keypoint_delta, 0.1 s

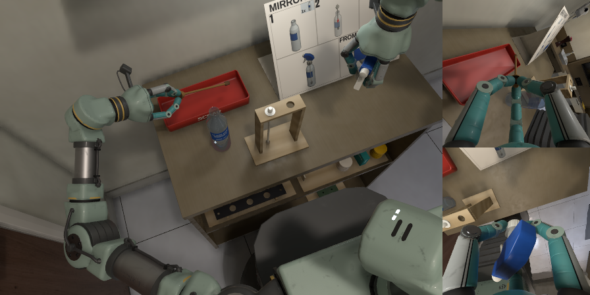R 259 594 439, 0 100 0, 87 0 -49, 27, tips 0 -25 146, 18 10 146, -17 9 146. L -199 705 485, 70 50 51, 48 -86 17, 6, tips 0 10 146, 10 -5 146, -10 -6 146. Base. Camera 883, -9 90 42, 99 10 0

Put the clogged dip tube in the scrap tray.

R500500500513500493487500507t500530483i469475473m528482481 L488543520509483498520475499t500486492i482509488m520511486 B500500500
